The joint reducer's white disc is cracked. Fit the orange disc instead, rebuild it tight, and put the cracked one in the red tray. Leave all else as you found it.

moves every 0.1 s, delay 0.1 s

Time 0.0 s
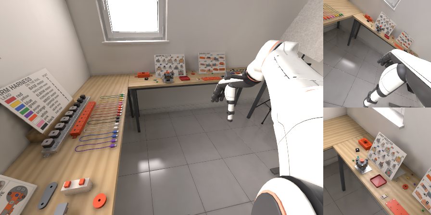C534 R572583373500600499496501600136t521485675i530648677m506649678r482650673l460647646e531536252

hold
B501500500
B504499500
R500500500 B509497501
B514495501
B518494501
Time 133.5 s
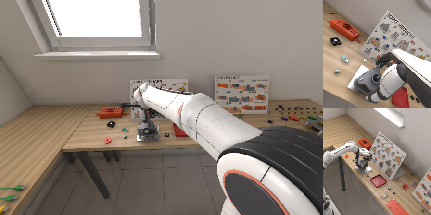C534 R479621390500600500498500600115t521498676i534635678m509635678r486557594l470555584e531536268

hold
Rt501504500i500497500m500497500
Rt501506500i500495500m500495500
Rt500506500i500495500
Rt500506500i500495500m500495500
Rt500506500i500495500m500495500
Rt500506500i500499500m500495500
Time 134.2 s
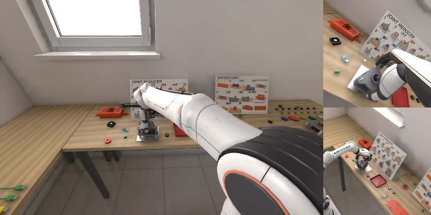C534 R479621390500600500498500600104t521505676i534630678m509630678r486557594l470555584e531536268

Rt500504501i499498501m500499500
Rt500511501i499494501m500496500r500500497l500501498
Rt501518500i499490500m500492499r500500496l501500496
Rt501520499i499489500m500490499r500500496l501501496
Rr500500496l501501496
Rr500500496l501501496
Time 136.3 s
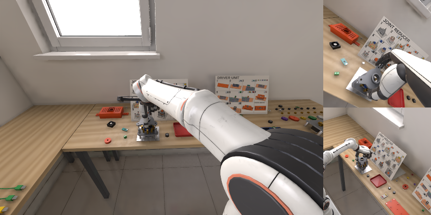C534 R479612390500600500498500600099t521508677i534628678m508628678r486561580l469559572e532536267

R501490500
R501495500
hold
hold
R501499499
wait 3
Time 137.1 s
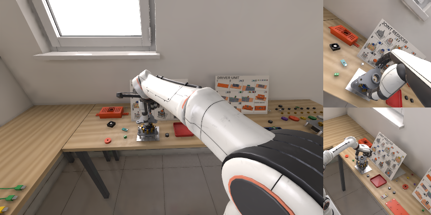C534 R479609390500600500498500600099t521508677i534628678m508628678r486561580l469559572e532536267

hold
R488497497
R474495494
R461497491
R453499489
R448500488
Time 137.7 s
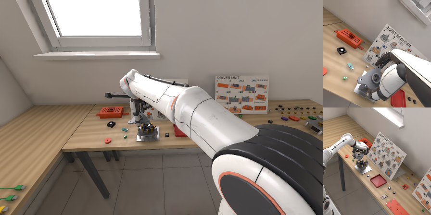C534 R466608388500600500498500600099t521508677i534628678m508628678r486561580l469559572e530536269

R449500489
R447500488
R448499488
R449499489
R451501489
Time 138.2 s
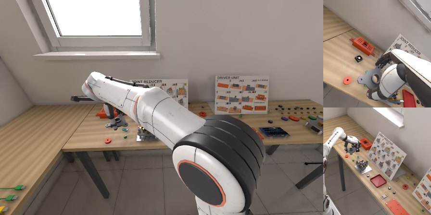C534 R437608382501600500498500600099t521508677i534628678m508628678r486561580l469559572e518539277

R457510490
R467520492
R484525496
R496524498
R501514499
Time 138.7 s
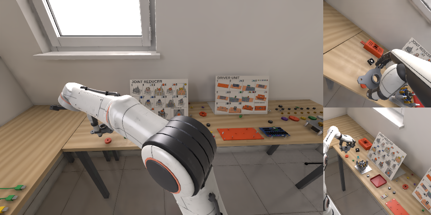C534 R419617379501600500498500600099t521508677i534628678m508628678r486561580l469559572e506544283

hold
R502498500
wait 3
Rt502519500l500501500
hold
hold
R501511499500500501500
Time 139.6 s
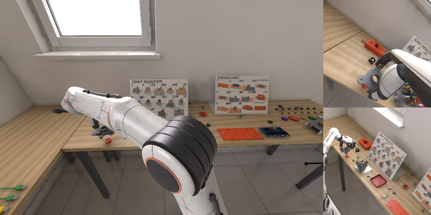C534 R419619379500600500498500600099t522508677i534628678m508628678r486561580l469560572e506544283

R501524499
R501530499
R501528499500500501500
R501522499
R501516499
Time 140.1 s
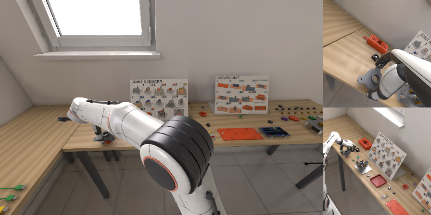C534 R419632379499600500497500600099t522508677i534628678m508628678r486561580l469560572e505545284

R501512499
R501509499
R501507499
R501504499
hold
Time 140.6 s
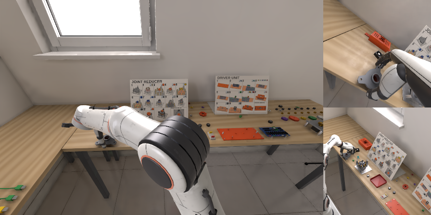C534 R419639379499600500498500600099t522508677i534628678m508628678r486561580l469560572e504545285

R501500499
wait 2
Rt500509500i499495500m500495500
Rt499500500i500499500m500499500
Rt500499500i500501500m500501500
Rt500499500i500502500m500502500
Rt500499500i500503500m500503500
Rt500498500i500503500m500503500
Rt500492500i500506500m500506500r500497504l501497503
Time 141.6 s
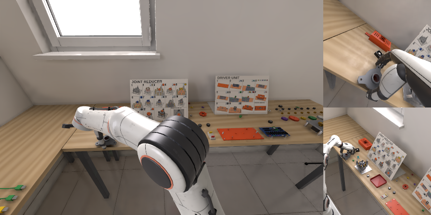C534 R419639379499600500498500600104t521505677i534630678m508630678r486561580l469560572e504545285

Ri500504500m501504500r500496505l500498504
Rt500495500r500497509l501497508
Rr500499507l500499505
R501496500r500499505
R501491500r500500503l501500502
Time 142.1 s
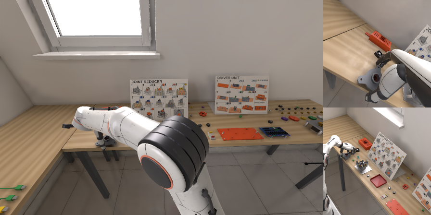C534 R419639379499600500498500600116t521498677i534635678m509635678r486557589l469556580e504545285

R501483500r500500503l501500502
R501475499r500500503l501500502
R501477499l500500503
R501487499
hold
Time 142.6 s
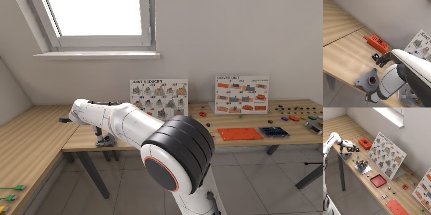C534 R419631379499600500498500600116t521498677i534635678m509635678r486557593l470556583e506544284

Rl501499501
hold
Ri499501500m500499500
Rt500497500i496504500m499480497
Rt500492500i492509500m498445474
Rt500489499i490511499m499436448
Rt500490498i492507498m501452441
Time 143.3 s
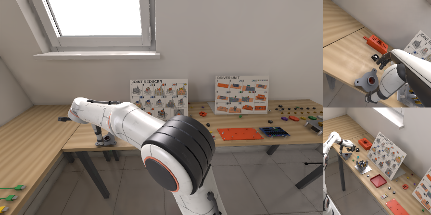C534 R419630379499600500498500600110t521494677i530641678m508609672r486557593l470555585e506544284

Rm502481460
Ri498502499
Rm500499491
Rm500500494
hold
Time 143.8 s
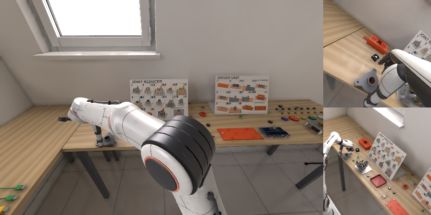C534 R419630379499600500498500600098t521484675i522645677m509562610r486557593l470555585e506544284

R501495500t500510502i500496501
R501483500t500516502i500490501
R501470499t500517501i500489500
R500458499t500512500i500491499
R504456500t500511500i500492499
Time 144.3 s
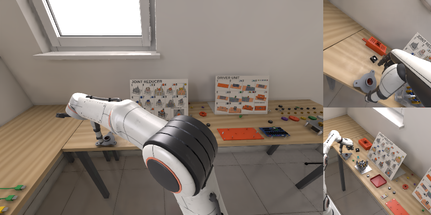C534 R419623379499600500498500600078t521499677i522635679m509562606r486557593l470555585e507544283

R517461502t500513500i500488500
R531471505t500513500i500487500
R542485507t500510500i500487500
R547496507t500509500i500488500
R550499508t500509500i500488500
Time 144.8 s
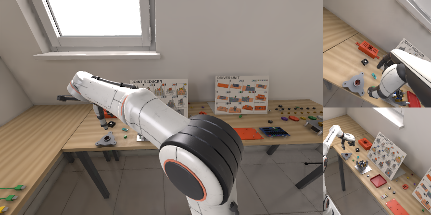C534 R431606381498600500498500600051t521517677i522617678m509562606r486557593l470555585e515540279

R550498508t500509500i500488500
R550499508500500499500t500509500i500488500
R550499507t500509500i500488500
R549499507t500510500i500489500
R548499507t500511500i499495500
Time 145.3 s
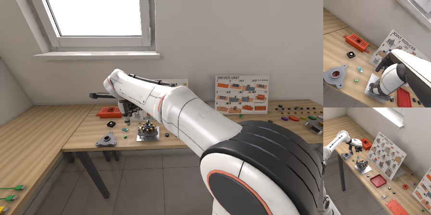C534 R458606385498600500497500600028t521531677i522599678m509562606r486557593l470555585e528536270

R543499507t500500499i500499500
R534500505501500498500t501512497i502486497m500500498r500501498l500501498
R522506503t500502500i500497500m500501500r500501500l500501500
R512510501t500507499i500493498m500500499r500500499l500500499
R505507500t499495501i498506501m500500501r500500501l500499501
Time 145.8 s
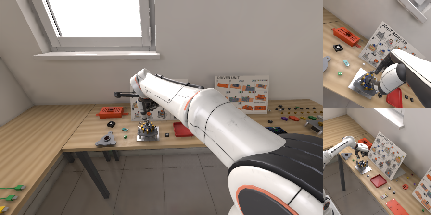C534 R478607388499600500497500600008t522544675i523585677m509562604r486557592l470556584e533536264

Rt500499501i499504501
R500499500
hold
hold
hold
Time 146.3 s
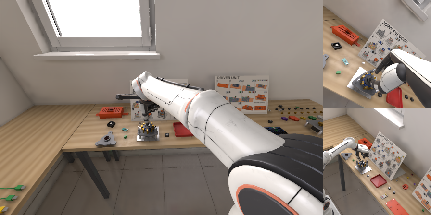C534 R479610388500600500497500600013t522542677i522591678m509562606r486557593l470555585e533536264

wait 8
R501507499
R501515499
R501516499
R501513500
R501510499
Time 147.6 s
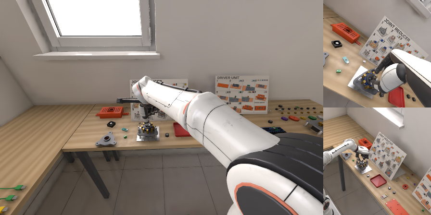C534 R479615388500600500497500600013t522542677i522591678m509562606r486557593l470555585e533536265

R501507499
R501503499
hold
hold
hold
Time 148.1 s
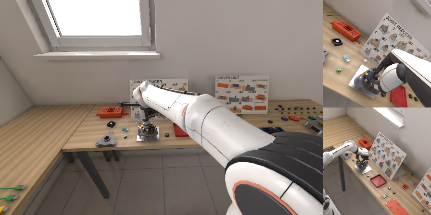C534 R479618388500600500497500600013t522542677i522591678m509562606r486557593l470555585e533536265

Rt500506500i501495500
hold
Rt500506500i501494500
Rt500505500i500495500
Rt500505500i500495500
Rt499505500i500494500
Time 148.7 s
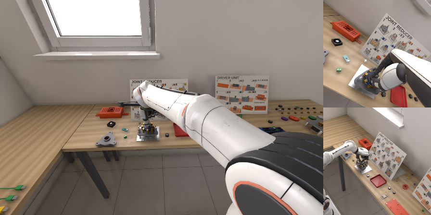C534 R479618388500600500497500600002t522549677i523584679m509562605r486557593l470555585e533536265

Rt500503499i501496499
Rt501508497i502491497m500500497r500500498l501501498
Rt501514495i502486495m500499495r500500496l501501496
Rt501515495i502485495
R501498500t501516495i502485495m500500495r500500496l501501496
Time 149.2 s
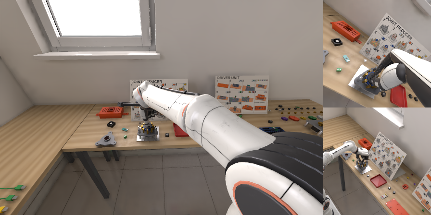C534 R479618388500600500497500600000t521551676i523582678m509562602r486557590l470556582e533536265

R501497500m500500495r499500496l501501496
R501495500r499500496
R500493499m500500496r500501496l500501497
R500491499m500500496r500501496l500501497
R501490499
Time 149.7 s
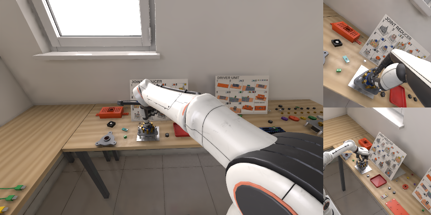C534 R479616388500600500497500600000t521551676i523581678m509562595r486558584l470558576e533536265

R501488500m500500496r499501497l500501497
R501487500
R501485499m500501497r500502498l500501498
R501483499
R501482500m500502498r500502499
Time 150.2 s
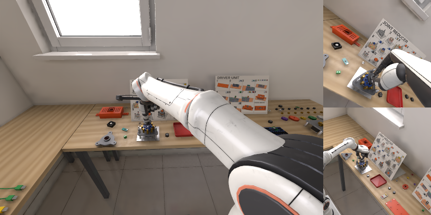C534 R479609388500600501497499600000t521551676i523581678m509563591r486559581l469559573e533536264

R501482500
R501487499499500500500
R501493499
hold
hold
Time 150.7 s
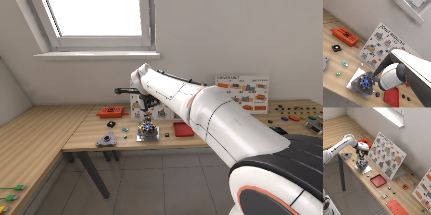C534 R479603388500600500497500600000t521551676i523581678m509564589r486560580l469559572e534536264

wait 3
R510494499
R521489498
R535491497
R546497496
R551499496
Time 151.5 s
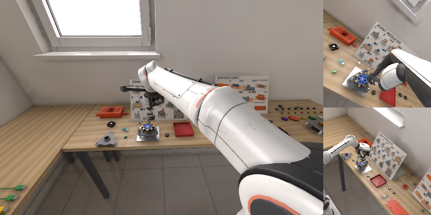C534 R488600387500600500497500600000t521551676i523581678m509564589r486560580l469559572e536535260

R551498496
R551499496
R552499496500501499500
R551499496
R551499496
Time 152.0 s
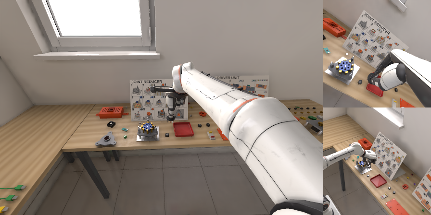C534 R515600385499600500497500600000t521551676i523581678m509564589r486560580l469559572e537536250

R552500496t503515496r499501499
R551500496
R551499496
R551500496
R550505497
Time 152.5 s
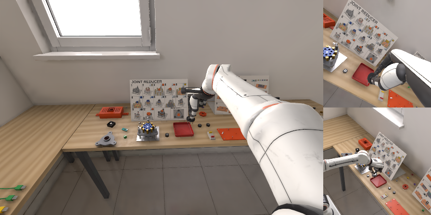C534 R543600382499600500497500600000t522551677i523582678m509564589r485561580l469559572e534536248

R546512497
R529528497
R512542498
R502546499
R500541500
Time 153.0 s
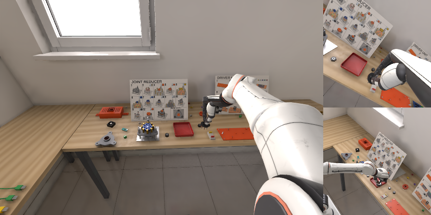C534 R562612381499600499497501600000t522551677i523582678m509564589r485561580l469559572e533536253

R499533500501501499500
R499526499
R499517499
R500511500
R500507499t501515495
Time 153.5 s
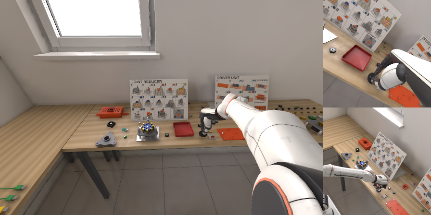C534 R562629381500600500498500600000t522551677i523582678m509564589r485561580l469559572e534536256

R500505499
hold
R499500500
hold
hold
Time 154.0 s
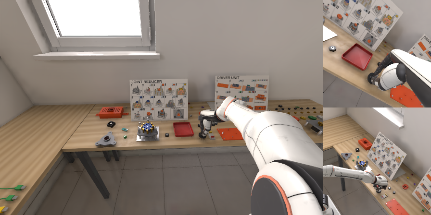C534 R562632381500600500498500600000t522552677i523582678m509564589r485561580l469559572e534536256

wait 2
Rt500507498i501492498
Rt500500501i500499500
Rt500499500i500501500
Rt500499500i500502500
Rt500499499i500502499
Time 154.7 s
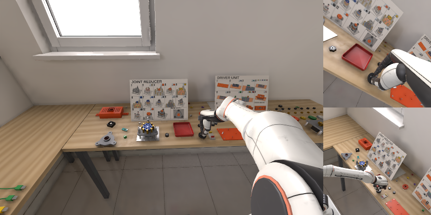C534 R561632381500600500498500600003t522549677i522583679m509564589r485561580l469559572e534536256

Rt500498499i499503499
Rt500492499i499508499m500497504r500497504l501498503
Rt500493500i499507500m500499505r501495505l501496505
Rm499498511r500498508l501497508
Rm499501507r500499505l501499506
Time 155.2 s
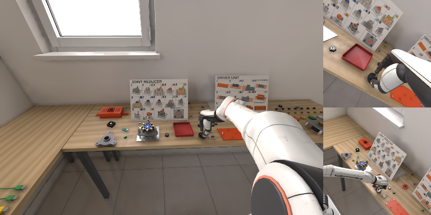C534 R562632381500600500498500600013t522542676i522591678m510562593r486557584l469556576e534536256

R501497499m500500504r500500504l501499504
R501490499i500499500m500500503r500500503l500500502
R500482500m500500503r500500503l500500503
R500476500m500500503r500500503
R500480499m500500503r500500503l501500502
